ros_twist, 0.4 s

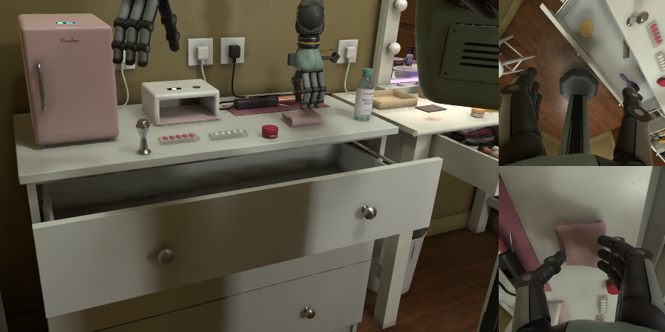R 418 -573 262, -1 0 -100, -68 73 1, 49, tips 0 -35 145, 23 32 147, 0 32 146, -23 32 147. L 561 -3 472, 0 0 -100, 0 -100 0, 126, tips 0 76 145, 23 -74 147, 0 -74 147, -23 -74 147. Camera 116 753 624, 30 -87 -39, -94 -34 4

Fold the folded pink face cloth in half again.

right_twist: {linear: {x: -0.002, y: 0.001, z: 0.003}, angular: {x: 0.00, y: 0.00, z: 0.00}}
right_gripper: {position: 0.050}
right_thumb: {thumb_x: 0.000, thumb_y: 0.000, thumb_z: 0.000}
right_index: {index_x: 0.000, index_y: 0.000, index_z: 0.000}
right_middle: {middle_x: 0.000, middle_y: 0.000, middle_z: 0.000}
right_ring: {ring_x: 0.000, ring_y: 0.000, ring_z: 0.000}
left_twist: {linear: {x: 0.000, y: 0.000, z: 0.000}, angular: {x: 0.00, y: 0.00, z: 0.00}}
left_gripper: {position: 0.126}
left_thumb: {thumb_x: 0.000, thumb_y: 0.000, thumb_z: 0.000}
left_index: {index_x: 0.000, index_y: 0.000, index_z: 0.000}
left_middle: {middle_x: 0.000, middle_y: 0.000, middle_z: 0.000}
left_ring: {ring_x: 0.000, ring_y: 0.000, ring_z: 0.000}
